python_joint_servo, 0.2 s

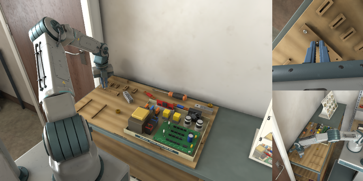R joints -59 56 -41 85 42 54 132, 551 324 49, 0 0 -100, 80 -60 0, 8. Torso joints 555. Base. Camera -158 -390 702, 67 47 -57, 56 -83 -2
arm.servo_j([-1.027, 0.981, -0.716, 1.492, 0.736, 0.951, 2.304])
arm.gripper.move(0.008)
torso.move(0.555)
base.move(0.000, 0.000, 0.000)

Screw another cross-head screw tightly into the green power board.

arm.servo_j([-1.028, 0.973, -0.720, 1.492, 0.730, 0.959, 2.306])
arm.gripper.move(0.000)
